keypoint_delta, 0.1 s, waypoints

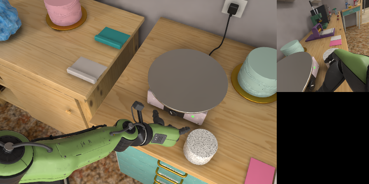R 107 721 361, 27 62 74, 88 15 -45, 72, tips 15 -13 123, 15 106 124, 6 44 74, -10 40 66. Camera 827, 0 84 55, 100 0 0

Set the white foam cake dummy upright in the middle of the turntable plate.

R503489500502514492504505492t500500500i500500500m500500500r500500500
